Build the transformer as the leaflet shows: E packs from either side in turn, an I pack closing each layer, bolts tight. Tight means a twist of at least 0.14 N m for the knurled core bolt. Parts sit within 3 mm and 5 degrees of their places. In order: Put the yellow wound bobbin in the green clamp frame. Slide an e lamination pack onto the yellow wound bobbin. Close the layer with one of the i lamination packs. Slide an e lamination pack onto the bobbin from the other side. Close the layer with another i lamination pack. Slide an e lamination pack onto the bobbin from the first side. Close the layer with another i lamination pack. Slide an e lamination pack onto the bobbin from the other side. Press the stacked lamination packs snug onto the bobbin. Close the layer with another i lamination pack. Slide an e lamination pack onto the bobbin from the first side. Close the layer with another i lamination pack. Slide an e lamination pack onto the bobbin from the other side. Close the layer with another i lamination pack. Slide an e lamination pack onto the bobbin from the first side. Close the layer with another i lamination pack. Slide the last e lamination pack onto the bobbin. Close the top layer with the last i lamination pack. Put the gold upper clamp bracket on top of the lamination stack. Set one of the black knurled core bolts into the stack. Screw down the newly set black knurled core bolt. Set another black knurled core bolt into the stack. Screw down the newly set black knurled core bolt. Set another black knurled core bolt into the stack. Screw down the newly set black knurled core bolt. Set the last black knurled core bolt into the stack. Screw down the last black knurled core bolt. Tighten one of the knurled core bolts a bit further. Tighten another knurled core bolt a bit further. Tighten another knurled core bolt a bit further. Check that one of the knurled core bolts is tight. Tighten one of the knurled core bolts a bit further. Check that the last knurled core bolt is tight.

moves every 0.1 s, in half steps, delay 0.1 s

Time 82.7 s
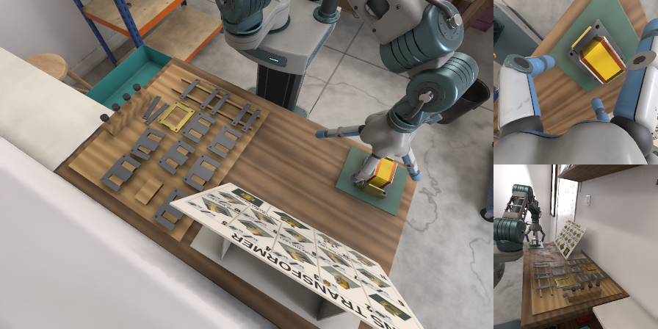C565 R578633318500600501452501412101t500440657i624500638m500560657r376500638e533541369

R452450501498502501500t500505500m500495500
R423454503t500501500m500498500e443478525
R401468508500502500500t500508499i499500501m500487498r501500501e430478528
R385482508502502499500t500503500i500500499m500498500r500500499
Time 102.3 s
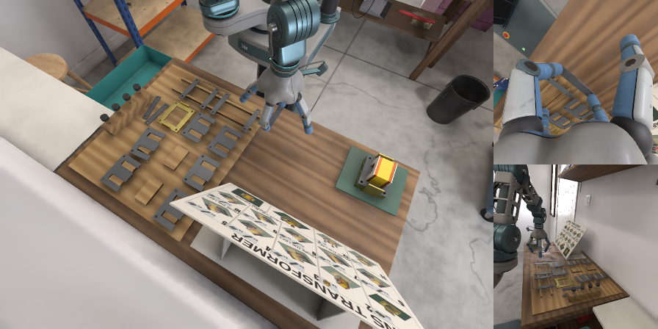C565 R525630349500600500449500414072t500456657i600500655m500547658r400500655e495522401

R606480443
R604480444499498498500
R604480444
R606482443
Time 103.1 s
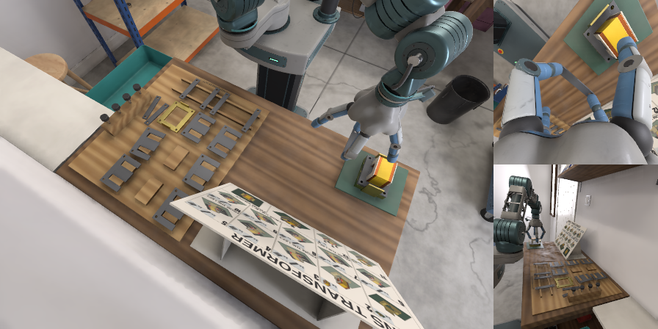C565 R570622323499600501451500413072t500456657i597500656m500547658r403500656e524533376

R606494440
R601504441497498500500
R598520443497498500500
R577538455
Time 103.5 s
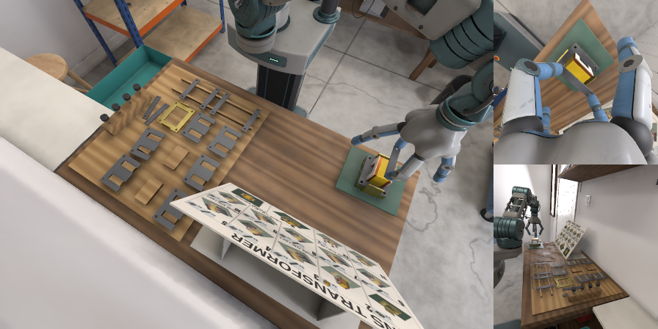C565 R593622310499600501452501412072t500456657i597500656m500547658r403500656e543543364

R543556473
R512560490
R494552499
R488540504e486514501
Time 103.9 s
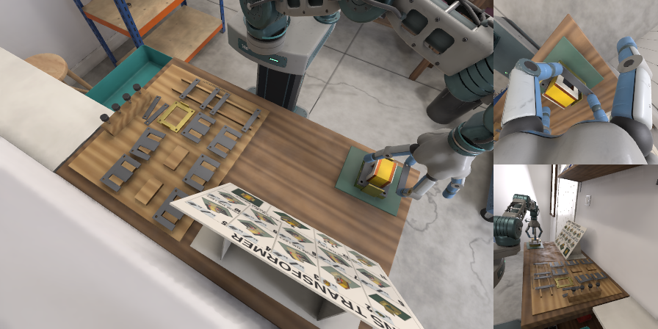C565 R601633306499600501452500412072t500456657i597500656m500547658r403500656e555553358

R489526506499498498500e486510501
R493514503e491500502
hold
hold
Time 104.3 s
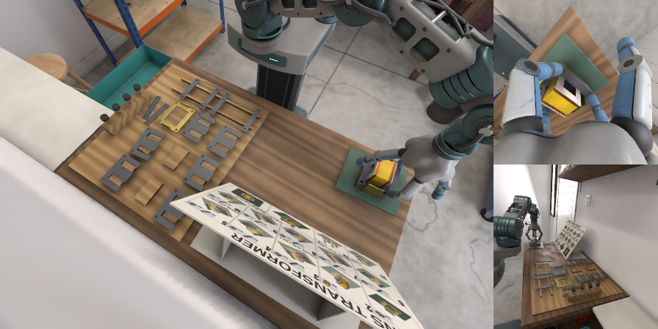C565 R600638306500600500453500412072t500456657i597500656m500547658r403500656e553555358

hold
R497504503t500515496m500478494
R495510504500502500500t500513497m500480495
R494512505t500512497m500482495
R494512505t500511497m500484496
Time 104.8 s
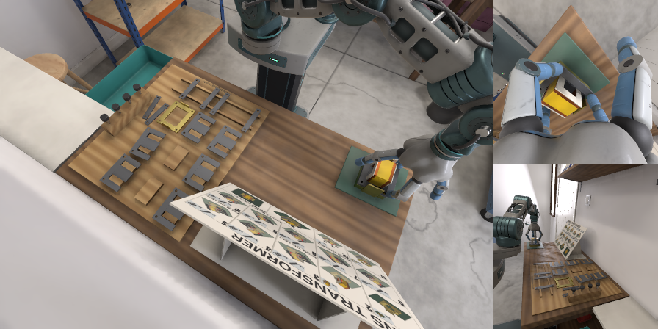C565 R599639307500600500452500412072t500456657i597500656m500547658r403500656e552555358

R494508505t500510497m500485496
R494502502t500509498
R496500501m500486497
hold
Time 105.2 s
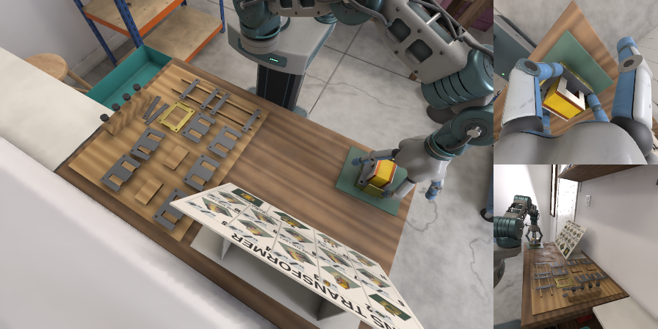C565 R598641308500600500452500412072t500456657i597500656m500547658r403500656e552555359

hold
Rt500508498m500487497
Rt500504499i507500496m500491498r493500496
Rt500497500i515500491m500499499r485500491
Rt500492501i525500483m500505500r480500488
Rt500491500i518500487m500507500r481500487
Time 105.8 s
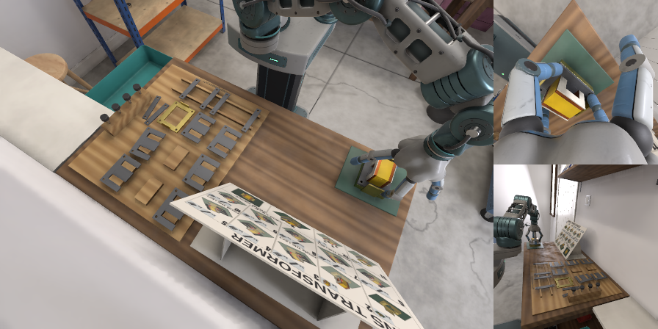C565 R598641308500600500452500412072t500455657i603500653m500547657r397500653e551555359

Rt500491500i514500490r486500489
Rt500496500i506500496r492500493
Rt500499500i503500497m500501500
Rt500501500
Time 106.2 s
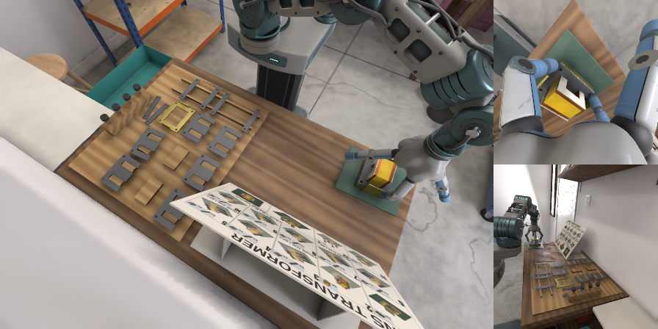C565 R598641308500600500452500412088t500446657i623500639m500553657r378500640e551555359

hold
R500496500t500501500
R500486500
R500474500
R498470501
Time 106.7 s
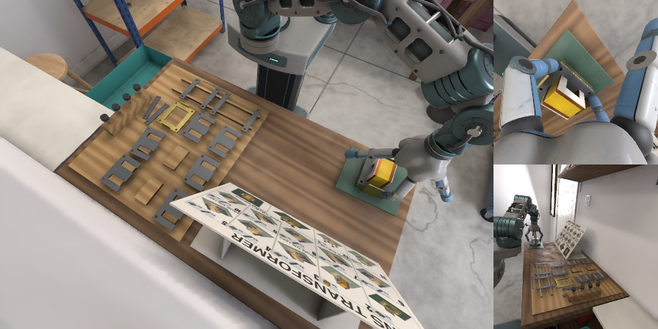C565 R598640308500600500452500412087t500446657i624500638m500553657r376500638e551554359

R498472501
R498484501
R500494500
hold
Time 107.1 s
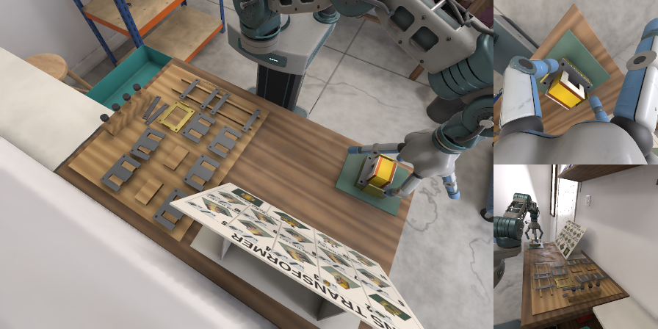C565 R598635308500600500452500412087t500447657i624500638m500553657r376500638e551552360

hold
R497488503t500501500m500499500
R491474505t500505499i499500501m500492499r501500501
R475454510t500501500i499500500m500499500r500500499
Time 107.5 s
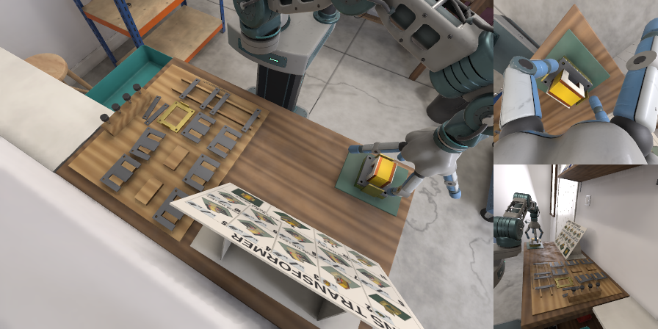C565 R597633308500600500452500412086t500447657i624500638m500553657r376500638e550551360

R456440515t500507499i498500501m500490498r501500501
R429438524t500499500i501500499m500502500r499500499
R409448530500502500500
R394468534t500497501m500505501
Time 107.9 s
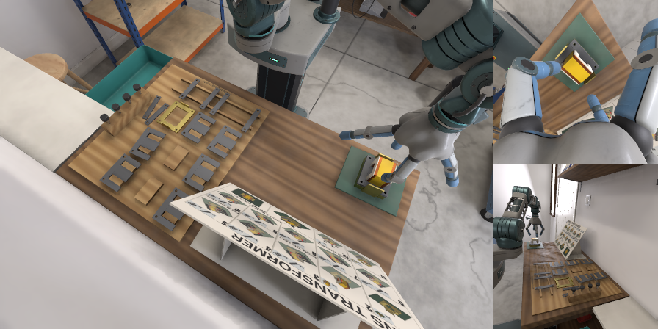C565 R586621312500600499452499412077t500451657i624500638m500547657r376500638e541543365

R387486535503502500500e410462542
R384500535e413472539
R383508533501502502500
R384514532
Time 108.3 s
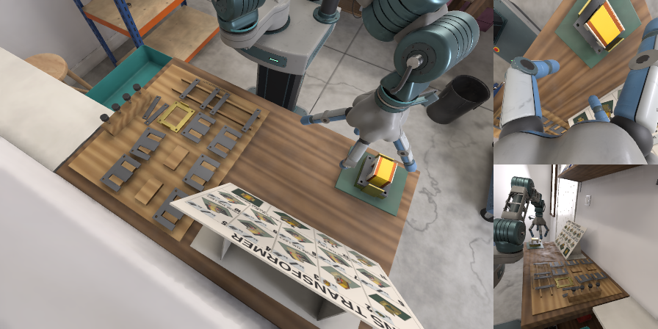C565 R561619319500600499451500413083t500449658i625500638m500551657r376500638e522533374

R386518531503502500500
R386520531503502500500
R383522530
R386524531500502500500
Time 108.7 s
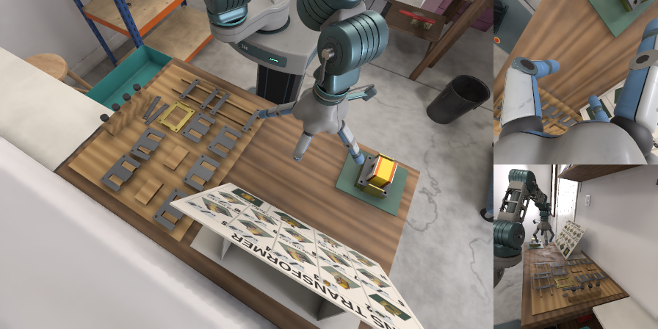C565 R536623326500600500450500413083t500449658i625500638m500551657r376500638e507528383

R385524529
R385522529501502502500
R386522531501502502500
R389524531
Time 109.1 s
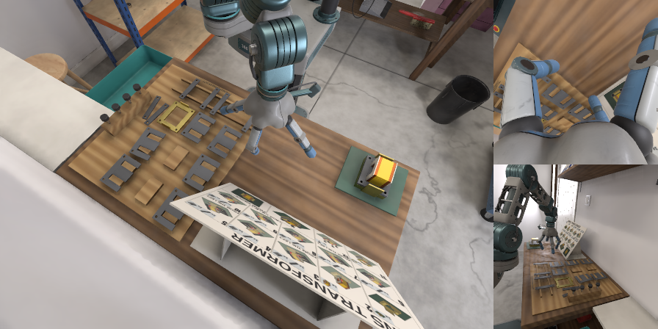C565 R511628332500600500449500414083t500449658i625500638m500551657r376500638e494526391

R393528530500502500500
R411532523e462510513
R431536517e469516507
R458530511e483510498
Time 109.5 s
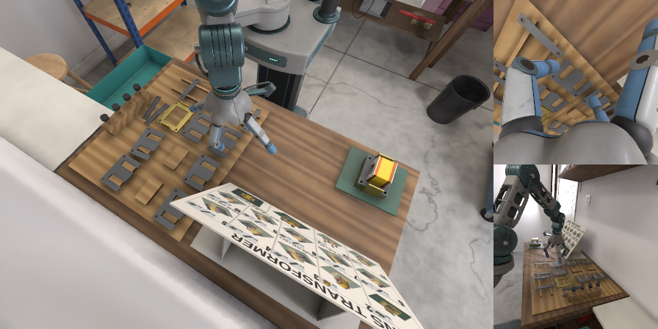C565 R490634338501600500448500415083t500449658i625500638m500551657r376500638e484526396

R478518505
R491508502
hold
hold
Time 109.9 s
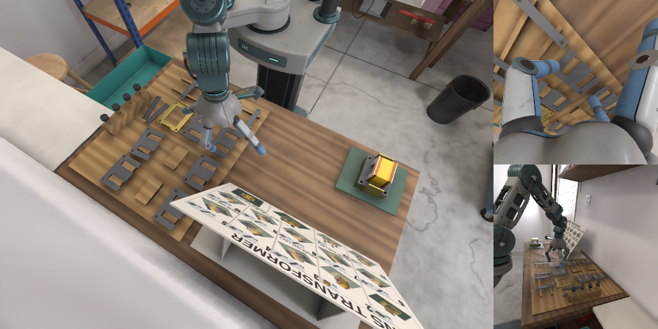C565 R486638339500600500448500415083t500449658i625500638m500551657r376500638e482527395

hold
R500508500500502500500
R501516502
R500524503
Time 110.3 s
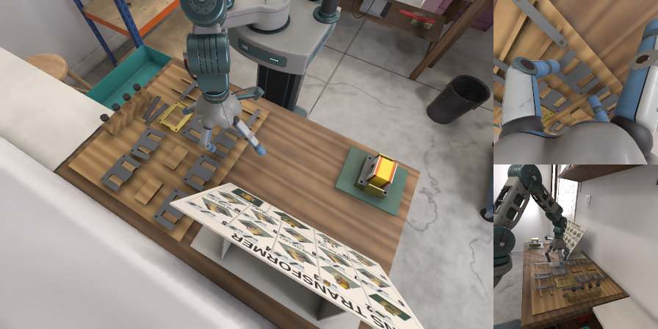C565 R486639339500600500447500415083t500449658i625500638m500551657r376500638e482527395

R500528503
R500524500
R500514500
R500506500
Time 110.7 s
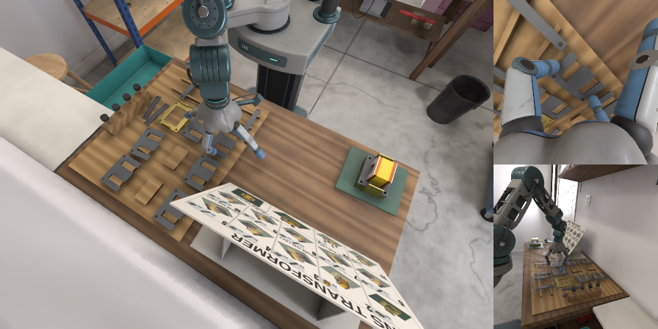C565 R486644340500600500447500415083t500449658i625500638m500551657r376500638e482529392

hold
hold
Rt500512500m500488500
hold
Rt500513500m500488500
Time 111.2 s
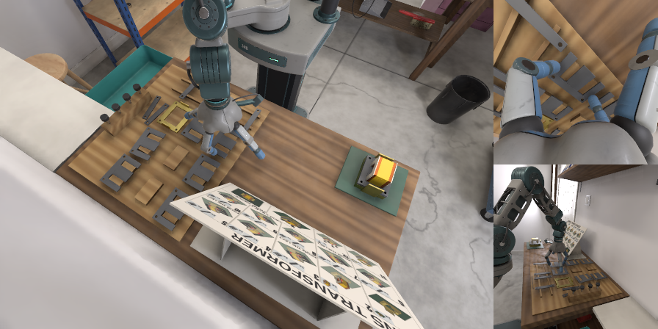C565 R486644340500600500447500415075t500453658i625500638m500547658r376500638e482529392

Rt500502499m500498499
Rt500513495i496500503m500479494r502500502
Rt500525490i493500506m500462485r505500505
Rt500534485m500450475r507500506
Ri493500505r507500506
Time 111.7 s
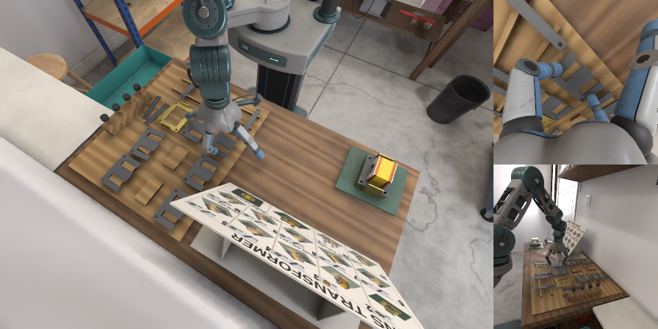C565 R486644340500600500447500415072t500455657i621500640m500546658r377500640e482529392

Rt500534486i493500505r507500505
Rt500532489i509500492
hold
Ri510500491
